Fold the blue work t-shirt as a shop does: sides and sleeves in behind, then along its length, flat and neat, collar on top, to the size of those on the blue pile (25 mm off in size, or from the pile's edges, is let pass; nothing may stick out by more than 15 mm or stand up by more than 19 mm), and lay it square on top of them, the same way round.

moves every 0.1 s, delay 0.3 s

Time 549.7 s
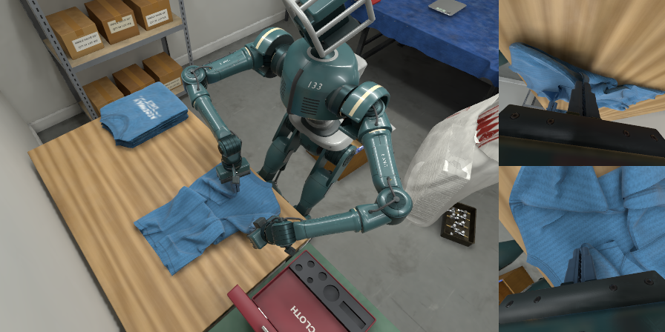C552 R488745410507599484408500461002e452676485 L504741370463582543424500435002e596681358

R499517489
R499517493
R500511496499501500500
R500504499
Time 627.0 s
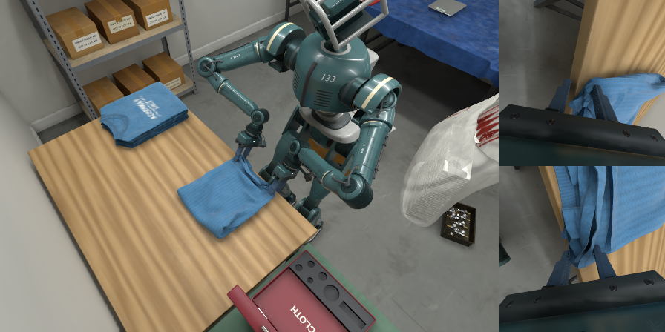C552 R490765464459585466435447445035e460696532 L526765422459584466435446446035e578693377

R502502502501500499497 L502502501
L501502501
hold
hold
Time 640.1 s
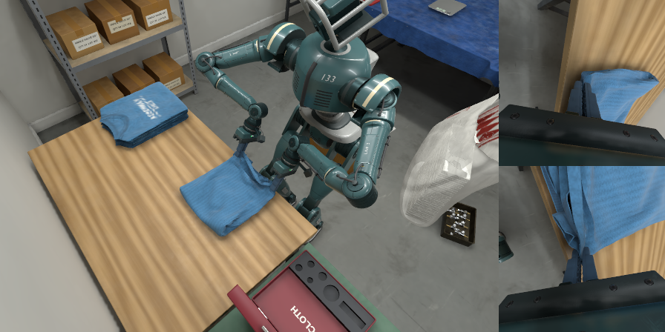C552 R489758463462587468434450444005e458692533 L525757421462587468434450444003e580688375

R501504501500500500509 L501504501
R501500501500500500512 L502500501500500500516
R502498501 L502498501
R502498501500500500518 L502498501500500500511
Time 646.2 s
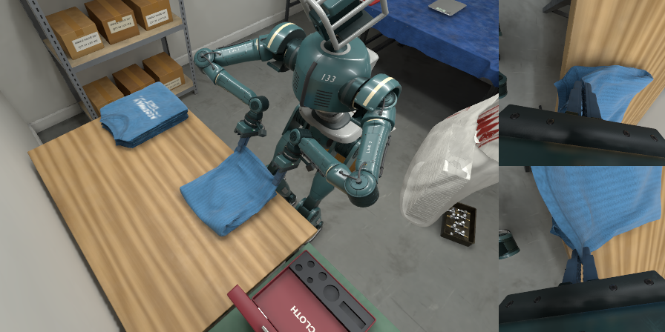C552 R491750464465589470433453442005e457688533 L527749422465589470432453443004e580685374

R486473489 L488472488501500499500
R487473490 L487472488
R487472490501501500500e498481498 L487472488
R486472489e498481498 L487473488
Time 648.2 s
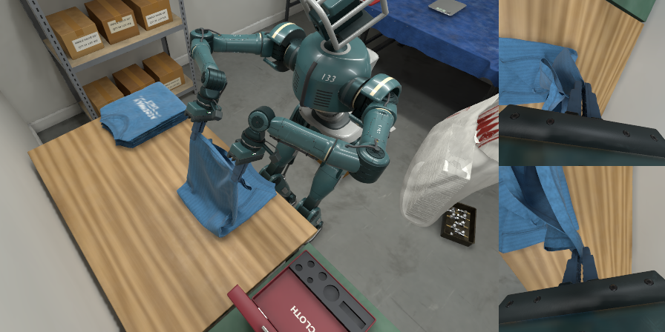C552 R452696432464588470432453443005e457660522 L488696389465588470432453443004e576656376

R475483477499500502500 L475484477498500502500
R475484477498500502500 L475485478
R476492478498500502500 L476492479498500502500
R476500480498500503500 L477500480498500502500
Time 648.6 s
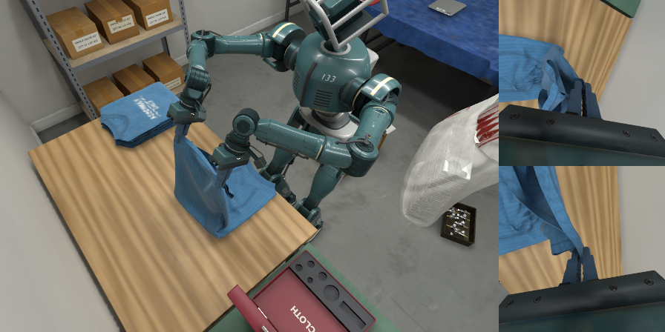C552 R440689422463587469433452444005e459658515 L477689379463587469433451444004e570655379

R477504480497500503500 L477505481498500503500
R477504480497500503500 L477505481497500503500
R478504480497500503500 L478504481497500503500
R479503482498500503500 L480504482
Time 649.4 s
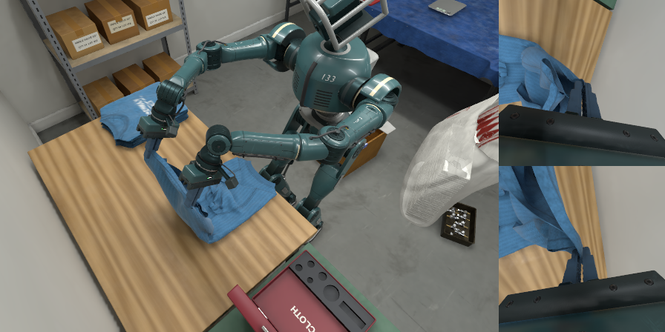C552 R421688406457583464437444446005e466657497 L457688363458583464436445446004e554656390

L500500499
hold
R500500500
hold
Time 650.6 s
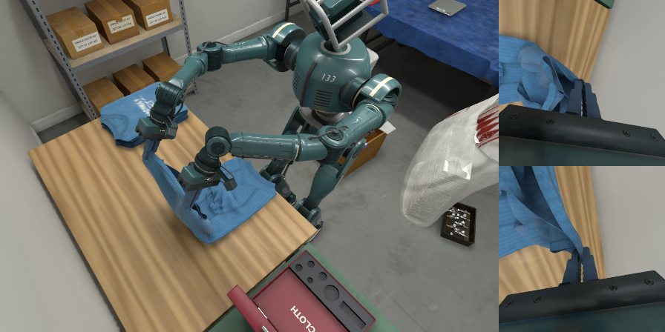C552 R420688405457583464437444447005e466658496 L457688362457583464437444447004e554656391

hold
hold
hold
hold
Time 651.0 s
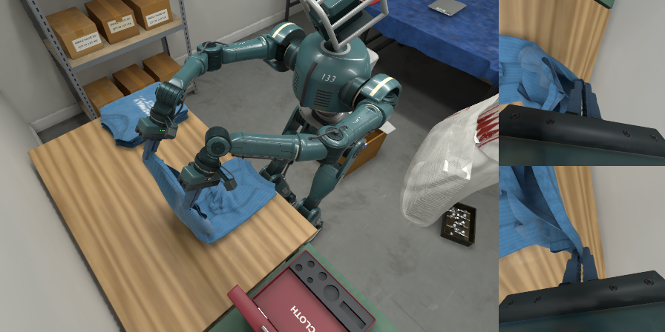C552 R420688405457583464437444447005e466658496 L457688362457583464437444447004e554656391

hold
hold
hold
hold
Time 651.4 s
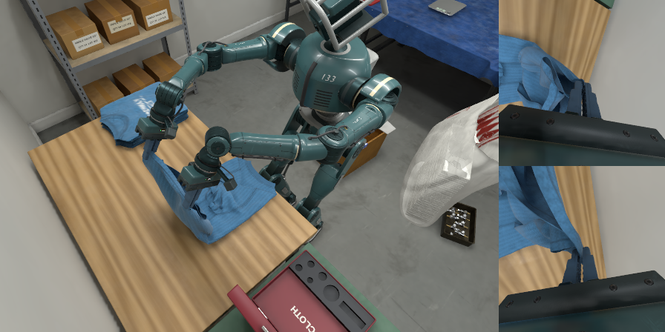C552 R420688405457583464437444447005e466658496 L457688362457583464437444447004e554656391

hold
hold
R506503505500500499500 L506502506500499499500
R512506511501500498500 L512505511501499498500
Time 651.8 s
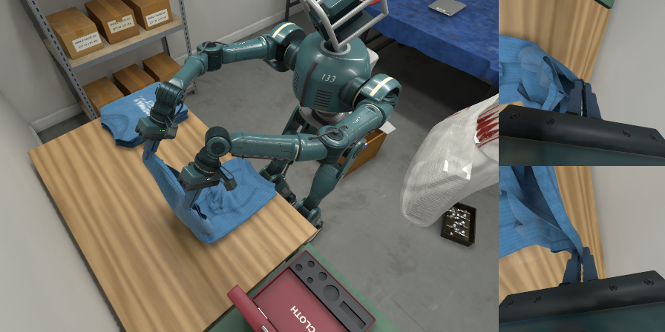C552 R420688405457583464437444447005e466658496 L457688362457583464437444447004e554656391

R514507514502501498500 L515506512501500498500
R515507513 L515507512502500498500
R516512513501500499500 L515512513
R516517514 L516516514501500499500
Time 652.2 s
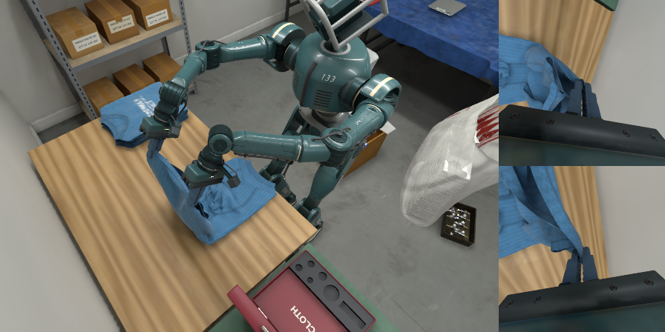C552 R424690408458584465436445446005e465658499 L460689365458584464436445446004e556656389

R516519514501500498500 L516518514
R516519514 L516519513501500499500
R516519515501500499500 L516519514
R516519515 L516519514501500499500
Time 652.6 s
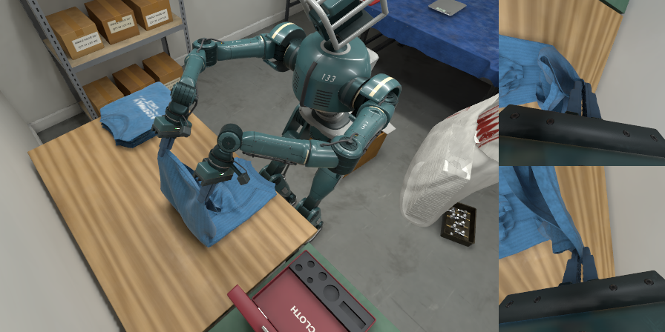C552 R431696414459585466435447446005e461660506 L467695371460585466435447445004e562658384

R517519514501500499500 L517519514
R516519514 L517519514501500499500e510502494
R516519514501500499500e497505513 L516518514e508502495
R516519515 L516518514500500499500
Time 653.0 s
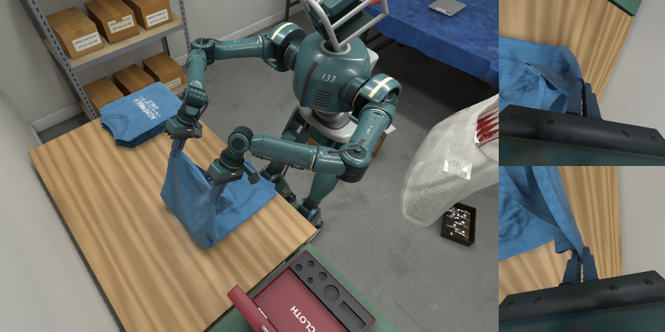C552 R438704420460586467434448445005e458664513 L474703377461586467435448444004e568661379

R517520515 L517521514
R517522515 L517522514
R517523515 L517522515
R517523514 L517522515
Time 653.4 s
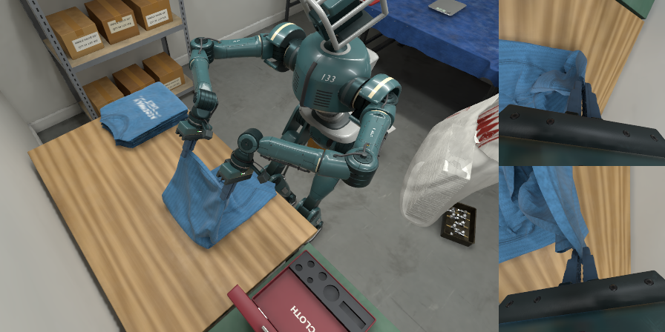C552 R445712426461586467434449445005e457667518 L482711383462586467434449444004e572663376

R517523514 L516522515
R517523515 L517523515
R517523515 L517523515
R517522515 L517523515
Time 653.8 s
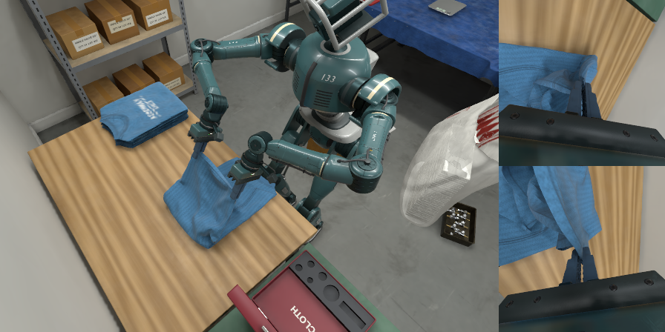C552 R453722432461586467434449445005e456671523 L489721390462586467434450444004e576667374

R517522515 L517523514
R517522515 L517523515
R517523515 L517522515
R517522515 L517522515
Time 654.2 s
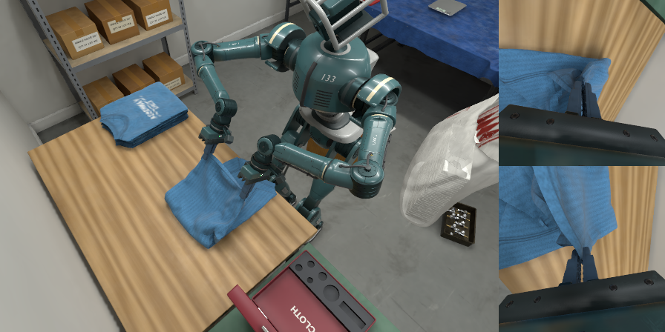C552 R460732439461586467434449445005e456676527 L497731396462586467434450444004e579671373

R517521515 L517522515
R516521514 L516520514
R510513508 L510512508
R504504503
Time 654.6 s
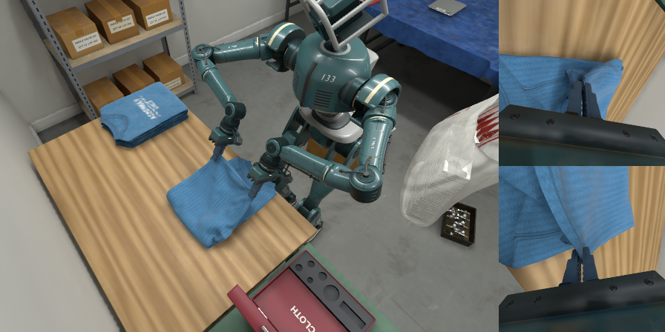C552 R468741445461586467434449445005e456681530 L504741403462587467434450444004e580677373

L500501500
R500500500
hold
hold
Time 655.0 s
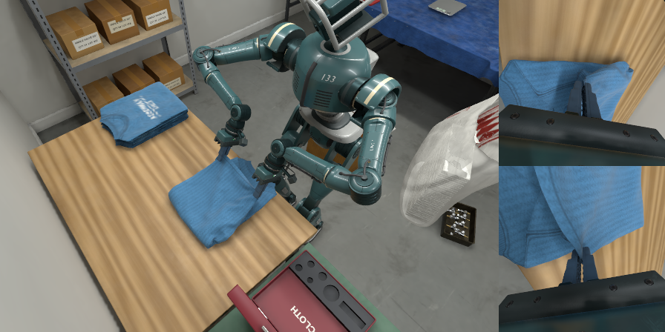C552 R472746448461586467434449445005e457684531 L508745405462587467434450444004e581680373

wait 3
R503504503e500499500 L504504503
R507508507 L508508507
R509509508 L509509508
R508509508 L509509508
R508509508 L509510508
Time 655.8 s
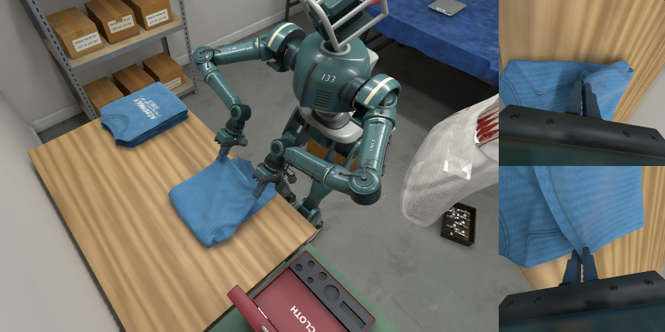C552 R472746449462586468434450444005e457684531 L508746406462587467434450444004e581681373

R508510508501500499500 L509510509
R509511508 L509511509
R509512508500500500500 L509512508
R510512508 L509512508
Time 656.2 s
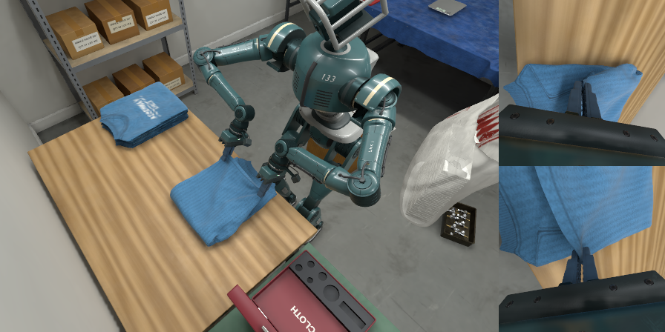C552 R476750452462586467434450444005e457687532 L512750409462587467434450444004e581684373

R509512508 L509513508
R508513507 L508513507e500506501
R506512506 L507512506e500506501
R504507503 L503507504e499504501
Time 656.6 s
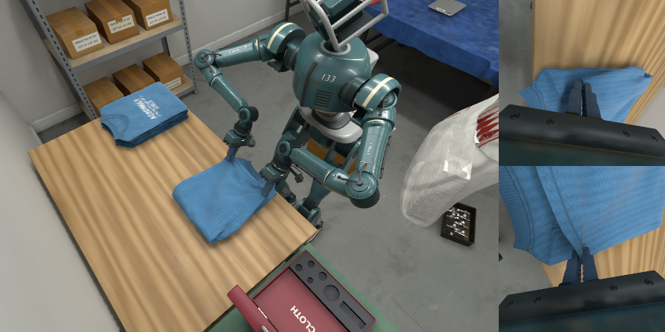C552 R480755456462587468434450444005e458690533 L516755413462587467434450444004e581687374

Le500502500
L500500500
hold
hold
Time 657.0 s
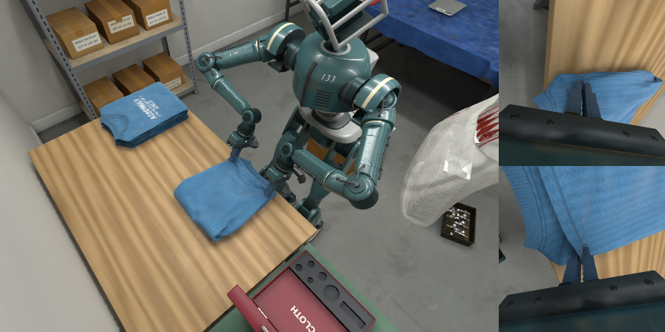C552 R483760458462587468434450444005e459693534 L519759415462587467434450444004e581690375

R498493498499500501500 L498493498500500501500
R496486497 L497486496499500502500
R496483496499500502500 L496482495499500503500
R495483496498500502500 L495482495499500502500
R493483493498500502500 L493483493498500502500
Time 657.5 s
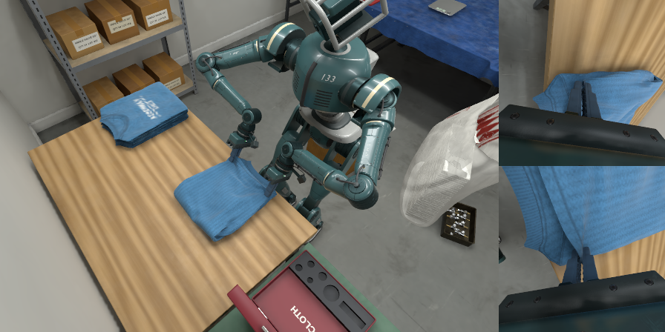C552 R482759458462586467434450444005e459693534 L519758415462586467434450444004e581690375

R490484492498500503500 L490484491497500503500
R489485490497500503500 L489485490497500503500
R489485490497500503500e498490497 L489485490498500503500e500488498
R489485491498500503500 L489484491498500503500
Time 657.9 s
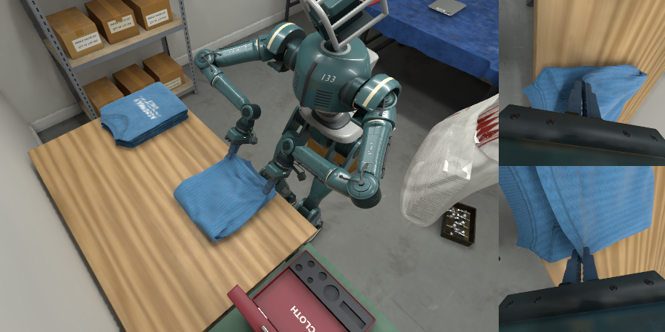C552 R480751456459585465435447446005e458689534 L517751413459584466436446445004e582686374

R489485490498500503500 L489485490497500503500
R488488489497500503500 L487488489497500503500
R486490488497500503500 L486490488497500503500
R486492488497500503500 L486492488498500503500
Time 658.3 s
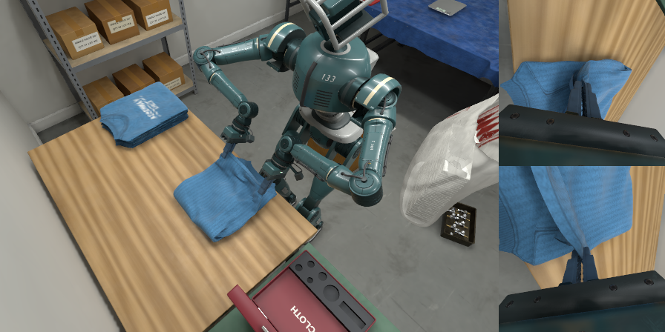C552 R475745452456581462438442447005e457685533 L512744409455581463438442447004e582681373

R486492487497500503500 L486492488498500503500
R486492487497500503500 L486492487497500503500
R486492488498500503500 L486493488497500503500
R491495493499500502500 L491496493
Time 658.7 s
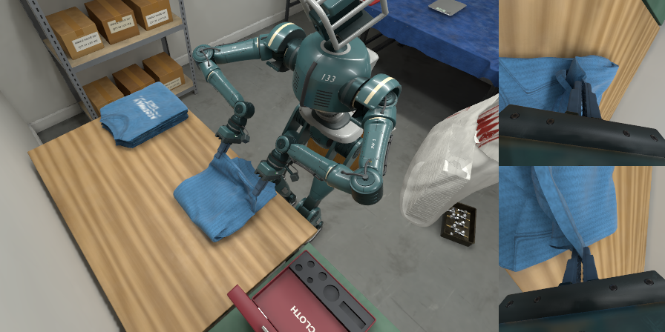C552 R469740447452578459441437450005e457684532 L506740404452578460441437450004e582679373

hold
hold
hold
hold
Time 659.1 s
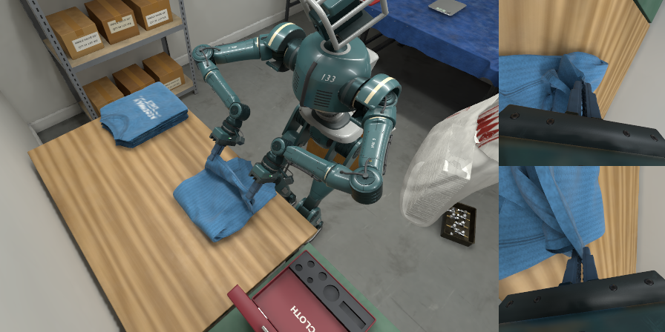C552 R464737442449575457443433452005e456682531 L500737399449574457443433452004e581678373

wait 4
R493496494502500498500 L493495493502500498500
R486491488504500495500 L486490487504500495500
R482488484505500494500 L482488485505500494500
R483488485505500494500 L482488486505501494500
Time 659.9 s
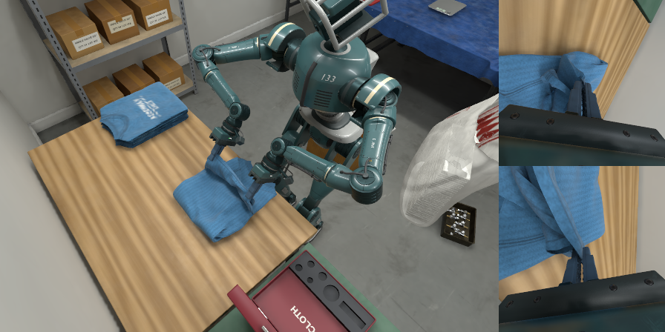C552 R464737442449575457443434451005e456683531 L500737399449575457443434452004e581678373

R483488485505500495500 L482488486505501494500
R483488485504500495500 L483489486505500494500
R483492485504500494500e501491487 L483493485505500494500
R484497485505500493500e502492483 L483497485506500495500
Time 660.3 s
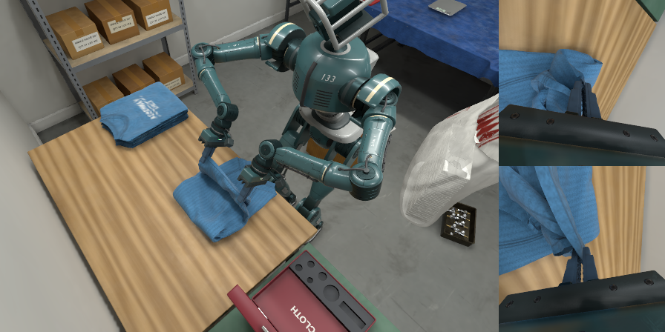C552 R456733436456582463437443447005e456678527 L493732392456582463437442448004e579674373

R483500485505500494500 L483500485506500495500e486496506
R484500486505500495500 L484500487505500495500
R490500492503500496500 L490499492503500496500
R497500497
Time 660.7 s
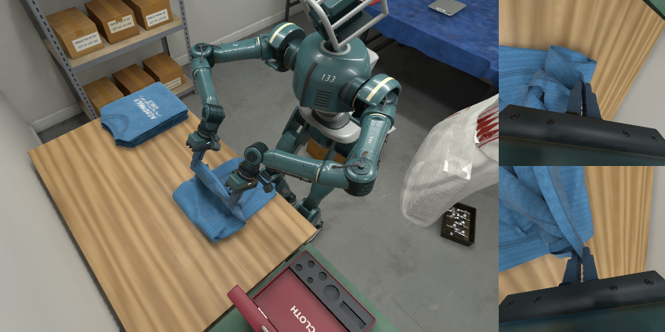C552 R449730429464588469432453444005e456675521 L485729386463588470433453443004e575672375

hold
hold
hold
hold
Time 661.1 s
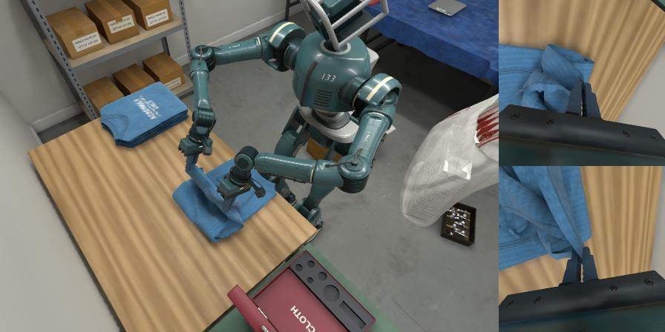C552 R445730426468591473430458442005e457674516 L481729383468591473431458441004e570671377

B502500500
B511500500
B524500500
L499502498500500500500 B539500500
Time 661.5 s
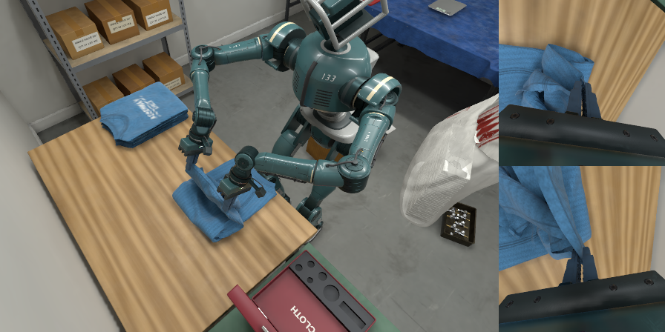C552 R445730426468591472430458442005e457674516 L481729383467591473431458441004e570670377

B550500499
B557500499
L499501500 B558501500
B556501500
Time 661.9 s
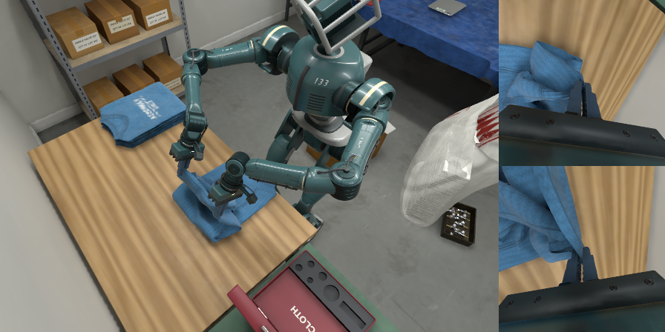C552 R436730418468590472430457442005e450674510 L472729375467590473431457442004e563670371

B549500500
B538500499
B524500500
B510500500
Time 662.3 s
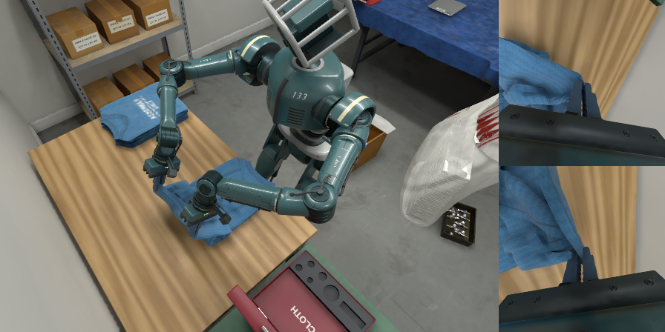C552 R417730402468591473430458442005e431674494 L453729359467591473431458442004e544671355

hold
hold
hold
hold
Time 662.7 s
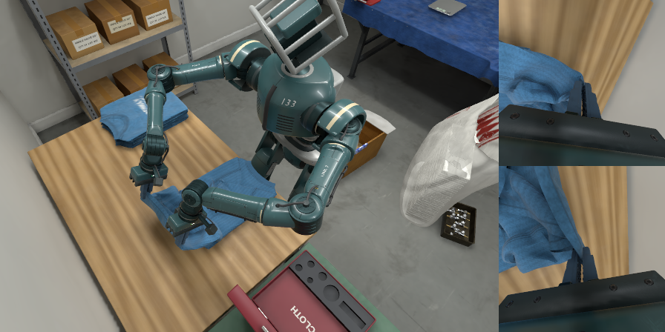C552 R410730396468591473430458442005e422674487 L446730353467591473431458442004e535671347

hold
hold
hold
hold
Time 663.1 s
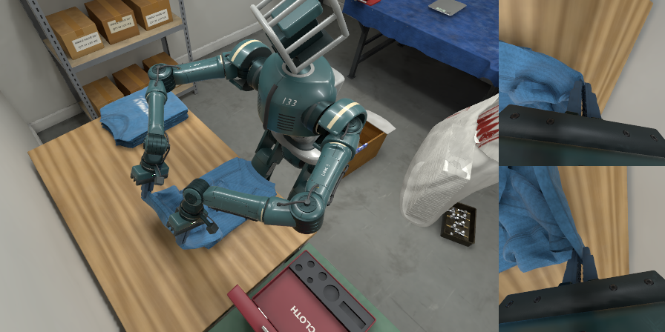C552 R410730397468591473430458442005e423674487 L446729354467591473431458442004e535671348

R497506497502500498500 L497507497502500497500
R494513493504500495500 L494513494504500495500
R492516491505499494500 L492516493505500494500
R492515492505499494500 L493516492505500494500
R493514492505499494500 L493515493505500494500
R493516493506499494500 L493516493505500494500
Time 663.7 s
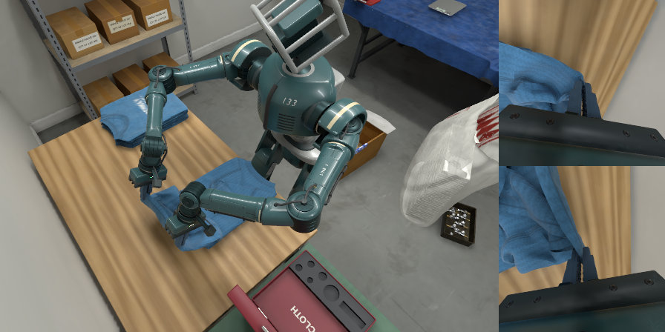C552 R409733395471592475429462441005e423675484 L445732353471592476429462441004e533672349

R494521494506500494500 L495521495506500493500
R496525496506500493500 L497527497507500493500
R497528497507500492500 L498529498507500492500
R498528498507500492500 L498528498506500492500
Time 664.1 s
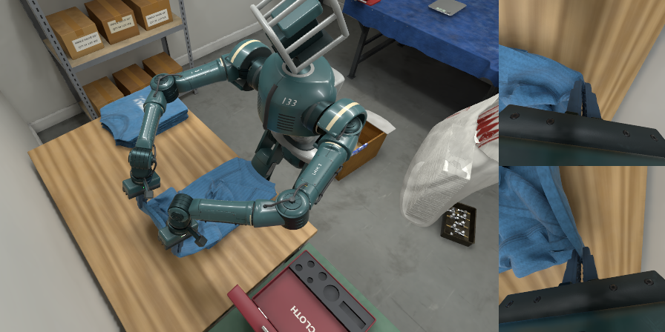C552 R405739392480596483427474437005e426678476 L442739349479596483426473438004e527676353

R500524499505500494500 L499524500505500494500
R501519500504500496500 L501520502504500495500
R501517501504500496500 L503517502504500496500
R501517501503500496500 L503517502504500496500
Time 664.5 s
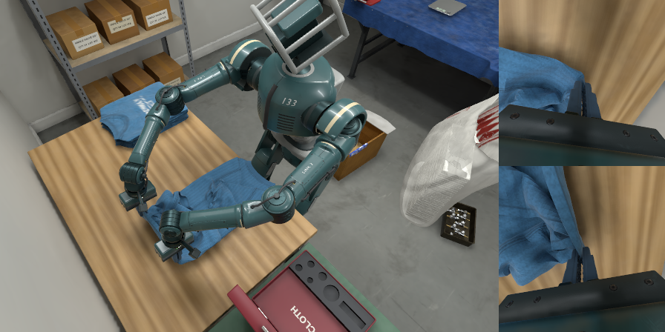C552 R404751391491599493424489436005e432683466 L440750348491599492424488436004e518682361

R501515501503500497500 L502515501502500497500
R501511502502500498511 L501511502501500498512
R501505501500500500500 L501505500
R500502500499500501519 L499501499499500501521
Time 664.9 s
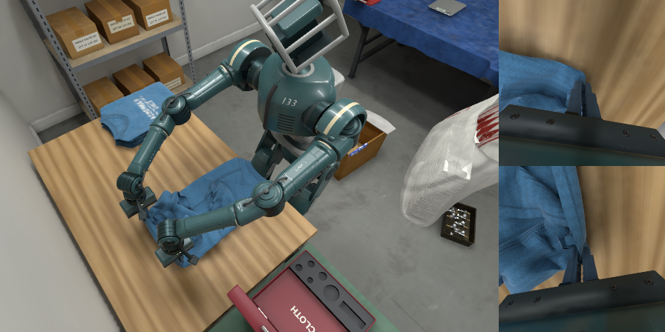C552 R404759391498600498424497435005e437687459 L441758348498600499424498436004e513687369

R498500498498500502500 L498500498498500503500
R497499497497500503515 L497499497497500504515
R495498496496500505500 L495498495496500504500
R493497496496500506509 L494497494495500505510
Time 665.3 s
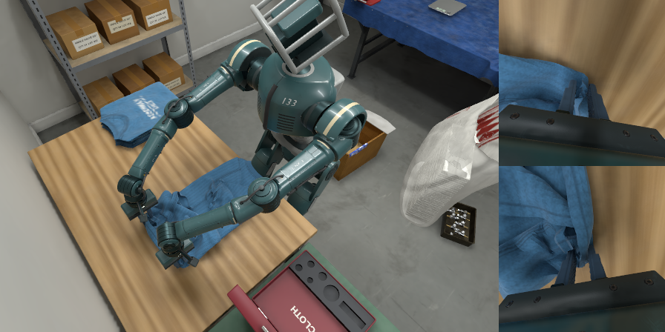C552 R405762392499600499424499435025e439689457 L441761349499600499423499436025e511688371

R493495495495500506500 L493495494495499506500
R494492494494500506500 L494492494495499506500
R497487497496500505500 L496486497496500505500
R500482500498500503500 L500482500497500503500
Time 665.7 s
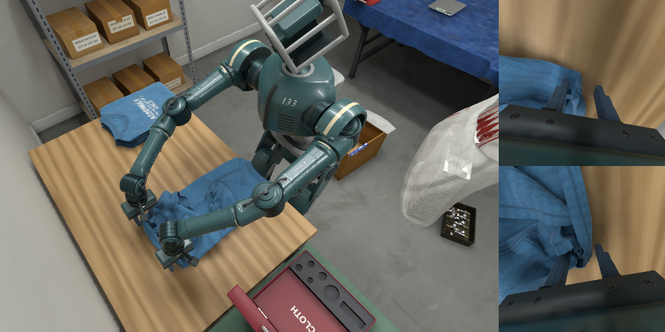C552 R403761390493600494424490435046e437688460 L439761347493600494424490436046e514688367

R502480502498500502500 L502481501498500502500
R503480503 L502480502
R505480506 L505480505499500501500
R509480508500500500500 L508479507
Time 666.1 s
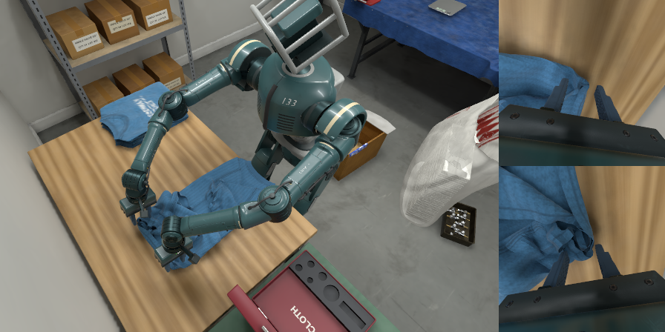C552 R401756389485598488425481436046e433686465 L438755346486598488425481436046e518685362

R511479509 L511479508
R511479509 L510478509
R510479509 L510479509
R510480509 L510479509
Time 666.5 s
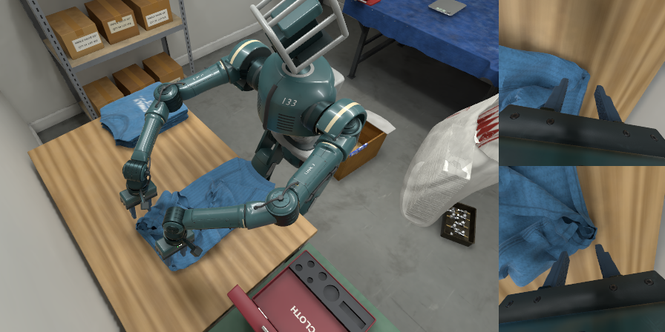C552 R404747391484598487426479436046e429681471 L440747348484598486426479437046e523680357

R511481509500500500500 L510480509
R511482510 L511482509
R511483510 L511483509
R510484509 L510484509
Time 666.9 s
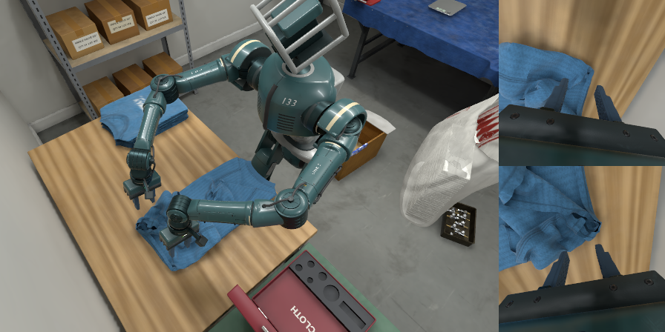C552 R408738395484598487426479437046e426676477 L445737352484598486426479437046e527674352

R506491506 L506490505
R502497502
L500501500
hold
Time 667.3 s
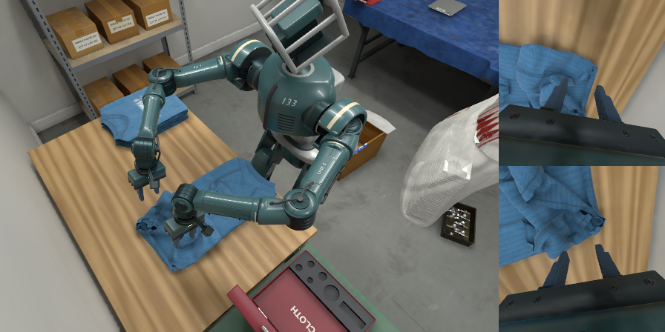C552 R413731399484598486426479437046e424673482 L450730356484598486426479437046e531670350

hold
hold
hold
R501500500 L501500501
hold
